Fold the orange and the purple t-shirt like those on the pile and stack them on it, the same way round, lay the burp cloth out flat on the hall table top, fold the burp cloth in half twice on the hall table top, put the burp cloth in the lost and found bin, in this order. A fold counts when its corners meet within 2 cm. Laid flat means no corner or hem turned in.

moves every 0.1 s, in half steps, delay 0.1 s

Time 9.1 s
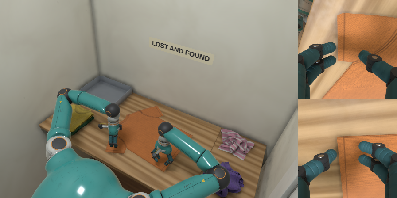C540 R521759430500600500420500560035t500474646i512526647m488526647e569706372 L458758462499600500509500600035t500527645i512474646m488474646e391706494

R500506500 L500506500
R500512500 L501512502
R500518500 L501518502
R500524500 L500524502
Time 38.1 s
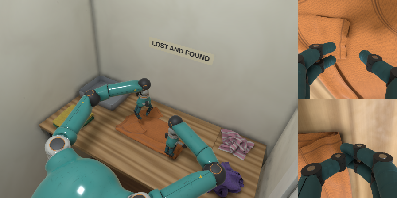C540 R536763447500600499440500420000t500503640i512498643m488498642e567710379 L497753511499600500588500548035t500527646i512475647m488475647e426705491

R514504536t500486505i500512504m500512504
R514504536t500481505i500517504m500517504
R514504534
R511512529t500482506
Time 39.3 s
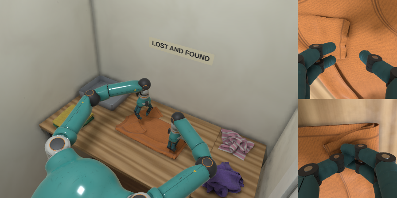C540 R541771460501600499440500420000t500502638i512499641m488499640e562715389 L497753511499600500588500548035t500527646i512475647m488475647e426705491

R500500500
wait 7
R500502500
R500504500e500494500
R498506500
R499506498
R498504493
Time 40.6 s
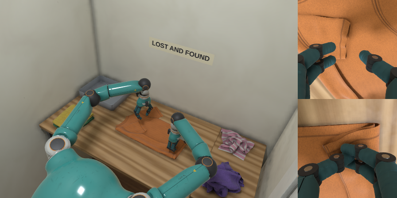C540 R540772460501600500441500420000t500502638i512499641m488499640e562714389 L497753511499600500588500548035t500527646i512475647m488475647e426705491

R498502491
R498502491
R498502489
R499500487
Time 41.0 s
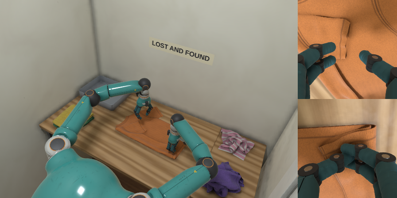C540 R540772458501600500441500420000t500502638i512499641m488499640e563714387 L497753511499600500588500548035t500527646i512475647m488475647e426705491

R497500487
R497500489
R498500493
R499502496
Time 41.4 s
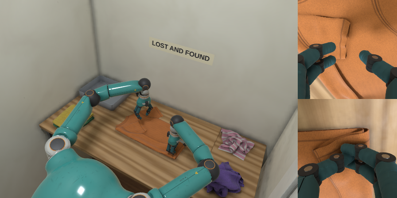C540 R539772455501600500440500420000t500502638i512499641m488499640e564714385 L497753511499600500588500548035t500527646i512475647m488475647e426705491

R499502496
hold
hold
hold
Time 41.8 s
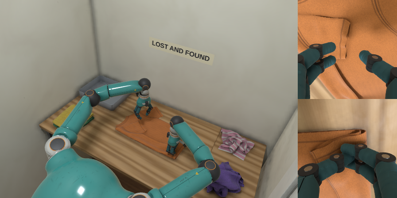C540 R539772455501600500440500420000t500502638i512499641m488499640e565714385 L497753511499600500588500548035t500527646i512475647m488475647e426705491

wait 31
R500502500
R500506500
R499508498
R497506495
R498502493
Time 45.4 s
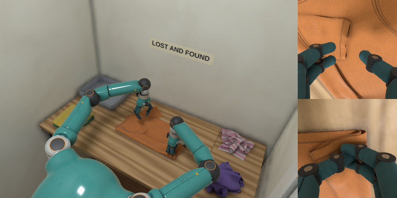C540 R539774454501600500441500420000t500502638i512499641m488499640e565715385 L497753511499600500588500548035t500527646i512475647m488475647e426705491

R497500489
R497500487
R497500487
R497500489
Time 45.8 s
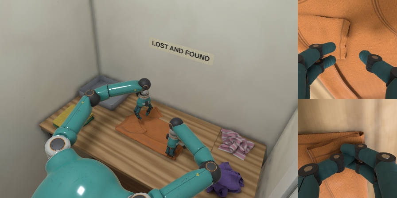C540 R538774452501600500441500420000t500502638i512499641m488499640e566715383 L497753511499600500588500548035t500527646i512475647m488475647e426705491

R498502491
R498502493
R498500493
hold
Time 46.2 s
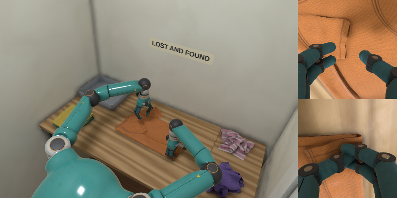C540 R538774450501600500440500420000t500502638i512499641m488499640e566715381 L497753511499600500588500548035t500527646i512475647m488475647e426705491

R499500498
hold
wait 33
R500500498
R499500496
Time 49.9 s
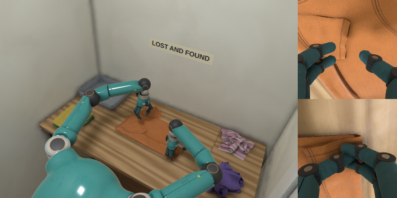C540 R537774450501600500441500420000t500502638i512499641m488499640e567715381 L497753511499600500588500548035t500527646i512475647m488475647e426705491

R498500493
R496498493
R496500493
R496500491
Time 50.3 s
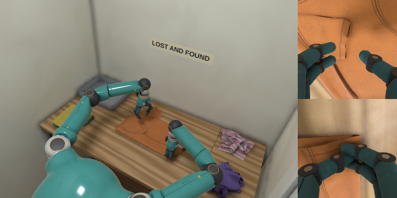C540 R537774448501600500441500420000t500502638i512499641m488499640e567715380 L497753511499600500588500548035t500527646i512475647m488475647e426705491

R497502489m500517507
R497502489m500521508
R496500491m500524509
R496500493m500527509
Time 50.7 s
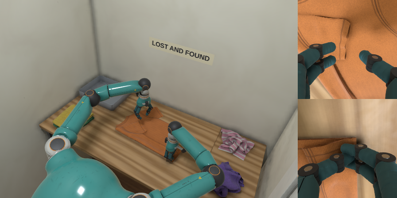C540 R536774446501600500441500420000t500502638i512499641m488500641e568715379 L497753511499600500588500548035t500527646i512475647m488475647e426705491

R496500493m500521507
Rm500513503
R499504496t500493503i500507502
Rt500494502i500505501m500507502
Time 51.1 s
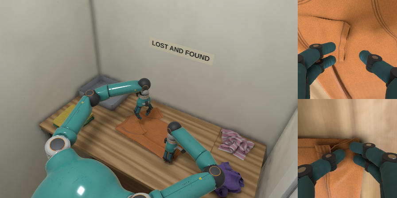C540 R535773445501600500440500420010t500488644i512512646m488518647e568714378 L497753511499600500588500548035t500527646i512475647m488475647e426705491

R500504500t500494502i500504501
Rt500494502i500503501m500502501
Rt500491502i500505501m500504501
R500496500t500490502i500505501
R500488500t500488502i500508501m500506501
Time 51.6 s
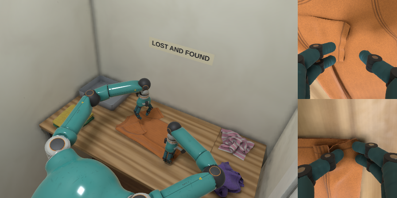C540 R535773445501600500440500420018t500483645i512517647m488520648e568714378 L497753511499600500588500548035t500527646i512475647m488475647e426705491

R502476500t500488501i500506500m500504499
R502464500t500495499i500503499m500500498e499476498
R505458503t500499499i500503499m500500499
R510456509t500501499i500503499m500502499
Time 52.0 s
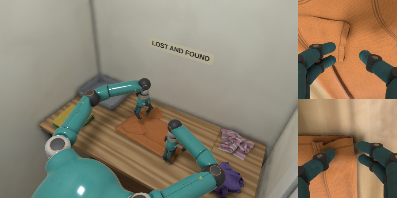C540 R535767445501600500440500420035t500472646i512523647m488524647e568710378 L497753511499600500588500548035t500527646i512475647m488475647e426705491

R517460516i500503500
R523464522t500499500i500503500m500503500
R526470527
R528474529
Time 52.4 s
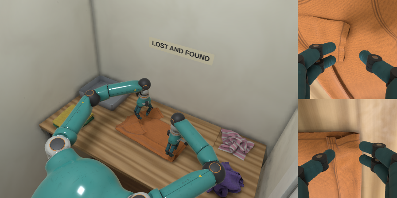C540 R540758448500600499440500420037t500472646i512526646m488526647e566707380 L497753511499600500588500548035t500527646i512475647m488475647e426705491

R527478531
R527480535
R528482538
R528486538t500501500m500499500
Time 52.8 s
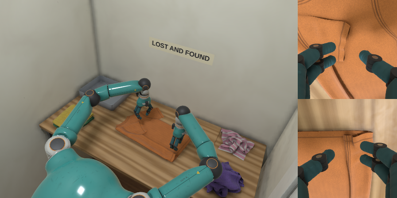C540 R546754456500600499441500420038t500472646i512527646m488527647e563706386 L497753511499600500588500548035t500527646i512475647m488475647e426705491

R525492535i500499500
R521496532e482490522
R517498525e486490515
R512498517e491498512
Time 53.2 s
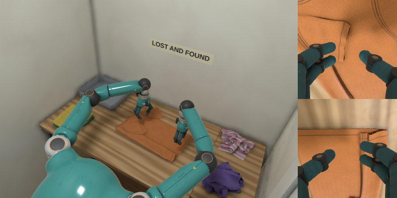C540 R551752463500600499440500420037t500473646i512527646m488526647e560705391 L497753511499600500588500548035t500527646i512475647m488475647e426705491

R506500508
hold
R500502500
hold
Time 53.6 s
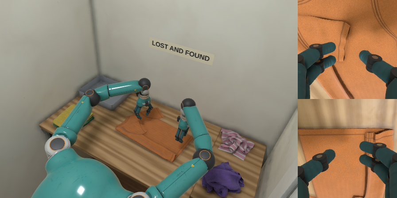C540 R552752465501600499440500420037t500473646i512526646m488526647e559705392 L497753511499600500588500548035t500527646i512475647m488475647e426705491

B501500500
B510500500
B524500500
B539500500
B547500499
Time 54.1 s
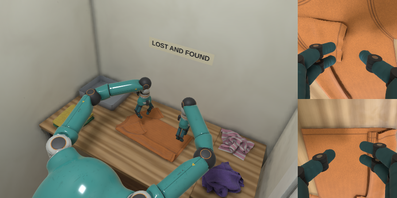C540 R556751469501600500441501420037t500473646i512526646m488526647e565705399 L501752515500600501588500548035t500527646i512474647m488475647e432705498

B545500499
B536500500
B521500500
hold
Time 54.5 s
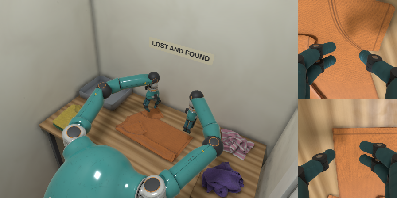C540 R567752485500600499440500420037t500473646i512526646m488526647e574705412 L513753531499600500588501548035t500527646i512474647m488475647e441705511

hold
hold
hold
hold
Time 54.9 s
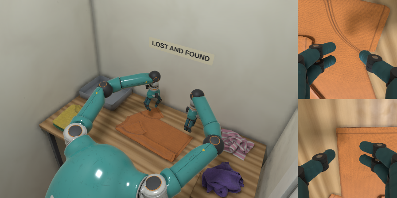C540 R567751484501600500440500420037t500473646i512526646m488526647e574705411 L512752530499600500588500548035t500527646i512474647m488475647e441705511

hold
hold
R500502500 L503502505
R502508500t500501500m500499500 L507504512500502500500
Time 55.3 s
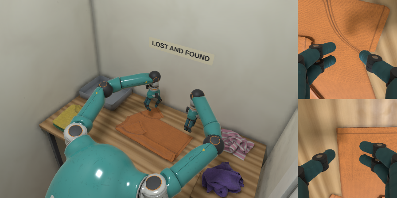C540 R567752484501600500440500420037t500473646i512526646m488526647e574705411 L512753531499600500588500548035t500527646i512474647m488475647e441705511

R502512499i500499500 L514508518500504500500
R503514497 L520512521500506500500
R503520497t500501500i500499500m500499500 L523518526500506500500
R505526495 L525524531500508500500
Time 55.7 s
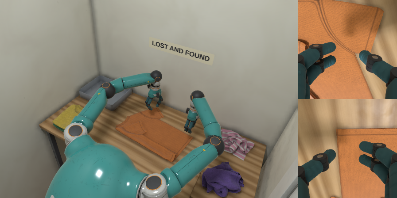C540 R568755484501600500440500420035t500474646i512526646m488525647e575707411 L516755535499600500590501545035t500527646i512474647m488475647e448707508

R505532497t500504499i500498499m500497499 L524530528500508498500
R505538497t500501500i500498500m500498500 L521534526502508499500
R500542498502500500500t500504499i500498500m500497500 L516538520502508500500
R500542500t500499500m500500501 L513540515500508500500
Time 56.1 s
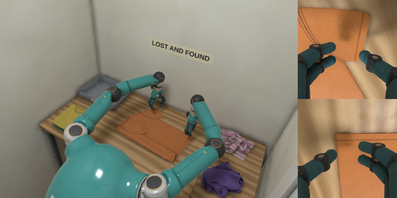C540 R569762483501600500440500420031t500476645i512524646m488523646e576711409 L521762541500600500592500539035t500527646i512474647m488475647e456711505

R500540500t500499500 L510538509
R498536501m500501500 L507534504
R498526501 L503526503
R500518500 L501516502
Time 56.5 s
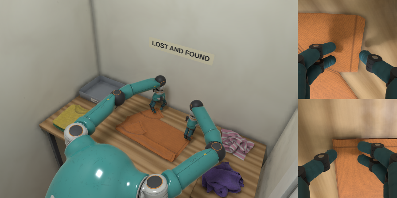C540 R568770483500600500440500420031t500475645i512523646m488523647e577715409 L523770542500600500593500536035t500527646i512474647m488475647e459715503

L500508502
R500502500
R500500500
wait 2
R500504500 L500502500
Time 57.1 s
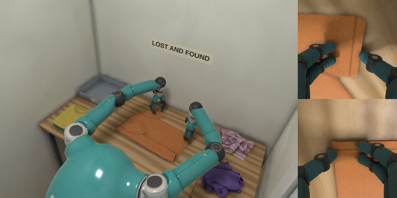C540 R568772484500600500440501420031t500475645i512523646m488524647e577716409 L523771543500600500593500536035t500527646i512474647m488475647e459715503

R500506500 L500506500
R500506500 L500508500
R500506500 L500506500
R500508500 L500506500
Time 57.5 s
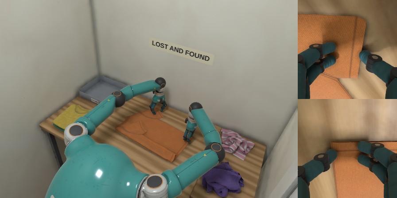C540 R568773484500600500440501420031t500475645i512523646m488524647e577716409 L523772543500600500593500536035t500527646i512474647m488475647e459716503

R500508500 L500506500
R500508500 L500508500i500499500m500499500
Ri500501501
hold
L502508500
Lm500498501
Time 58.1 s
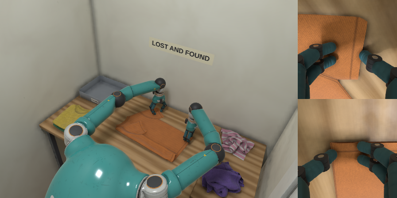C540 R568774483500600500440500420030t500475645i512523646m488523646e577717409 L523773543500600500593500536035t500527646i512475646m488475646e459716503

Li500498501
Rt500502500i500499501m500499500 Lt500499500i500499501
R500508500t500504499i500498500m500497500 L500508500t500494499i500503500m500503500
R499508498t500509498i500494499m500493499 L496508499t500489497i500507499m500507499
R499508498t500512496i500491497m500490497 L496508499t500486496i500510498m500510498
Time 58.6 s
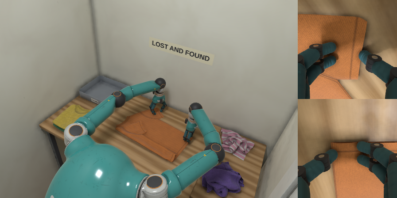C540 R568774483500600500440500420026t500478645i512521646m488521646e577717409 L522773542499600500593500536030t500524645i512476646m488476646e458716504

R500506498t500511497i500491498m500491498 L498506500t500489497i500510498m500509498
R500506498t500508498i500493499m500493499 L499506498t500492498i500508498m500508498
R499504498t500505499i500495500m500495499 L497506497t500495499i500506499m500506499
R497504497t500504499i500496500m500495499 L496506499t500495499i500505499m500505499
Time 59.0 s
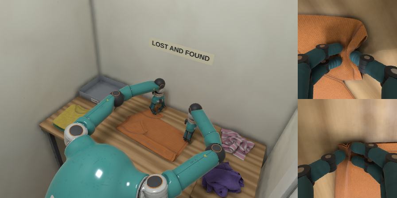C540 R568774483500600500440500420004t500490641i512512643m488512644e578717408 L521774542500600500593500536007t500511642i512487644m488486644e456717505

R499506498t500504500i500496500 L496506499i500504500m500504500
R499506498i500496500m500496500 L496506499t500496499i500504500m500504500
R499506498t500504499m500496500 L496508499t500496499m500504500
R497508495t500505498i500496499m500495499 L496508499t500496499i500504500
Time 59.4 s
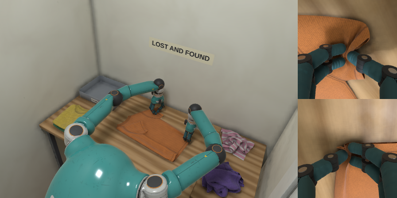C540 R567774482500600500440501420000t500492642i512509644m488509644e578717408 L521774542500600500593500536001t500508642i512490644m488490643e455716506

Ri500496499 L496508499t500495499m500503500
R497508495 L494508499i500503500m500503500
Rm500496499 L494510499t500494498i500503499m500504499
Rt500506498 L496510499i500504499
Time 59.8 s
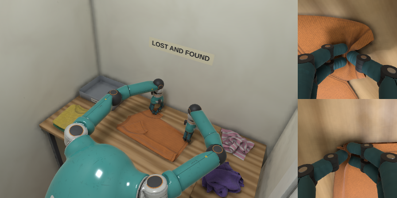C540 R567774481501600501440501420000t500492642i512507643m488508644e578717407 L520774541500600500593500536000t500508642i512492644m488492644e453716507

hold
hold
Ri500496499m500496499 L498508500
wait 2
Lt500493498
Rt500507498
Li500504499m500504499
Rm500495498 Lt500493497
R499508498t500507497i500495499 L498508500i500505499
R499506498 L497504497500498500500m500505499
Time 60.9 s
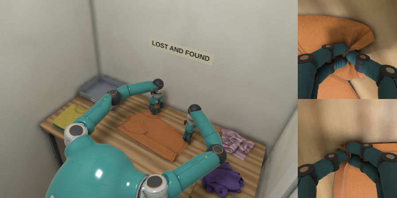C540 R567774481501600501440501420000t500492643i512507644m488508644e578717407 L520774541500600500593500536000t500507643i512492644m488493644e453716507

R499504496500500498500 L495496495500496500500
R497500495503500497500 L491482494502494500500i500505498
R497496495505500497500t500508497m500494498 L490468489502490499500t500492497i500506498
R495490495505500497500 L489460487503488497500m500505498
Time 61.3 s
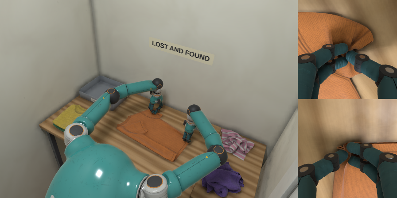C540 R566774480503600503440504420000t500492643i512507645m488507644e579716405 L518770540501600502591499541000t500506643i512493645m488494644e449714509

R495486495507500496500i500494498 L485458484503488497500
R494486492508500494500 L484460482503486497500t500493497i500507497
R494488490508500494500 L483464477503484497500
R494492492507500496500m500493498 L481468475503482497500
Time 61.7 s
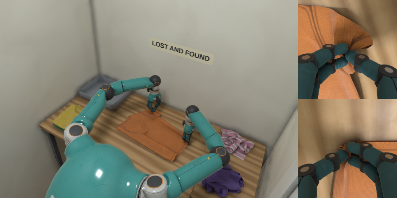C540 R565771479507599508441511420000t500492644i512507645m488507645e581715402 L515761536503600505586495550000t500506643i512493645m488494644e441709511

R494494492507500496500 L481474475503480495500
R494496492507500496500t500508496 L480478473503478495500m500506498
R494494492507500496500t500509496i500493497 L476480470501478494500
R494494492505500495500 L475480469501480494500
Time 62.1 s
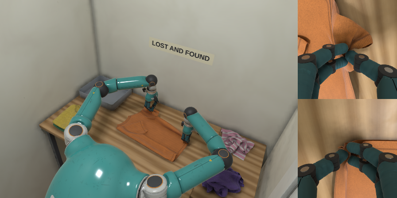C540 R564769477510598514441517421000t500492644i512507645m488507645e582714399 L510756530507599508577490564000t500506643i512493645m488494645e432706513

R492496492505500495500 L473482469503480497500t500492497
R494496490507500496500 L475486469503478497500
R494496490507500496500 L478488472503478495500
R494498490508500494500 L478492472501480494500t500492496i500508497
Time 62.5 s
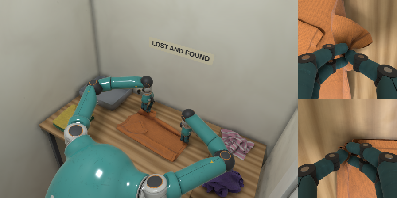C540 R562768476514597519442524422000t500492644i512507645m488507645e584713396 L505752523509599513565485575000t500505644i512493645m488494645e425704514

R494500490508500494500 L476496470501480494500m500506498
R494502490507500496500 L476502470501480494500
R492504490507500496500 L476504470502480492500t500492496
R494502490508500494500 L478506470504480493500
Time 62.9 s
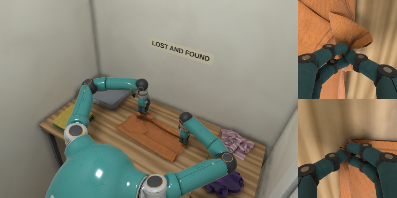C540 R561768474518595525443531424000t500492644i512507645m488507645e585713393 L499752517512598516552480583000t500505643i512493645m488497644e418703515

R494500490508500494500 L479508468504480493500
R495500488508500494500m500493497 L479512468502480492500
R494502490510500494500 L478514470502480492500e474492498
R494502492510500494500 L478516472502480492500e480494497
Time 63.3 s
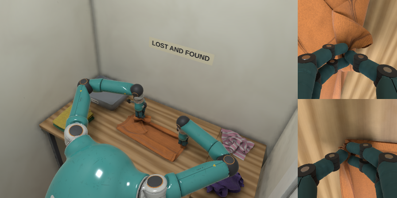C540 R560769472523592531445539426000t500492644i512507645m488507645e586713390 L495755510515597521537475590000t500505643i512493645m488497644e412702514

R492502492508500494500 L480516473502480492500
R494504490508500494500 L480520473502480492500
R496508491508500494500 L483524475502480490500
R496510491508500494500 L485532476502480490500
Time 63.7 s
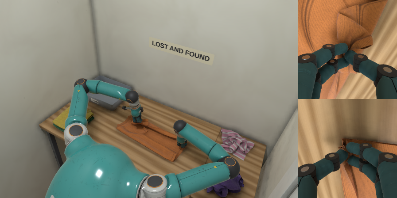C540 R559769470527589536447545428000t500492644i512507645m488507645e586714389 L491758505518595525523472593000t500505643i512493645m488497644e409703514

R494510492508500494500 L485536476502482490500
R493510494507500496500 L486536480502486492500
R495508495505500497500 L489530487501488494500m500504498
R497506495505500497500e501498496 L492522490501490496500
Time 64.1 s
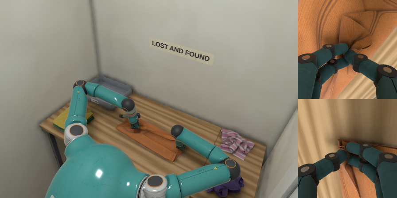C540 R557771469531586541449551431000t500492644i512507645m488507645e587715387 L488766500521593529507469595000t500505643i512493645m488497644e407707515

R499504498 L496514493501494496500
L497508497
R500502500
L500500500
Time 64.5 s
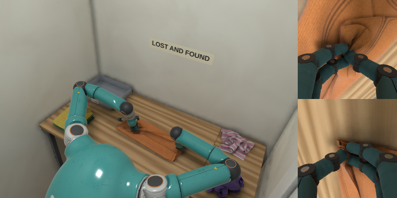C540 R557772468532585542449553432000t500492644i512507645m488507645e587715387 L487768500522593530504468595000t500505643i512493645m488497644e407708515

hold
hold
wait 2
R500498500498500501500 L500502498498500501500
R498496500495500503500t500508496i500494498m500494497 L500502498495500503500t500494497i500507497m500502499
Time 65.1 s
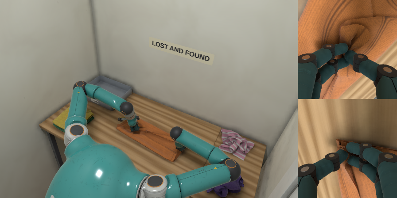C540 R557772468531586541449552431000t500492644i512507645m488507645e587715387 L487768499521593530504469595000t500505643i512493645m488497644e407708515

R498496500492502506500t500505498i500497499m500497499 L499502496493500504500t500501500i500501499m500496501
R499496498487502509500t500498500i500503501m500503500 L499502494492500506500t500508502i500496501m500491502
R497496495485500511500t500491501i500509501m500509501 L499502494490500506500t500513502i500490501m500487502
R496496493485500511500t500492501i500508501m500507501 L499502494490500508500t500510502i500494501m500493502
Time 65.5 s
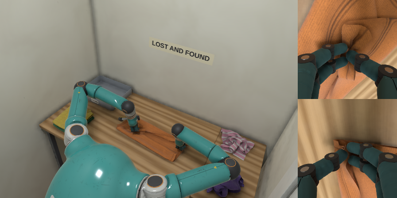C540 R557771468527590535446544428001t500491644i512508645m488509645e587714388 L487769498518595525505474596001t500509644i512491646m488492645e408708515

R494498492485500513500t500491501i500509501m500509501 L499502494490500508500t500509501i500491501m500491501
R494498492483500512500i500505501m500505501 L500500490490500508500t500504500i500496500m500495500
R496498491483500512500 L501500488490500508500t500504500i500496500m500495500
R496498491485500513500 L501500488490500506500i500497500m500497500
